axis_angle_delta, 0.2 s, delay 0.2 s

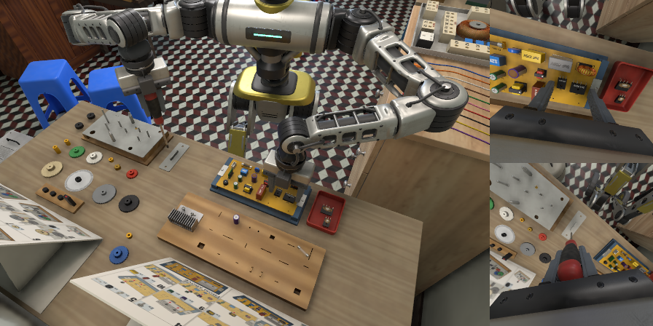R 328 -249 187, 0 0 -100, -61 79 0, 29. L 401 111 32, 0 0 -100, 21 98 0, 64. Base. Camera 838 124 673, -61 -17 -77, -24 97 -2

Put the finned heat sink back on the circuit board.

right position: 0.0 0.0 0.0; gripper: 0.0
left position: 0.7 -1.2 1.5; rotation: -0.31 -0.95 0.01 1.2; gripper: 7.1
base: 0.0 0.0 0.0
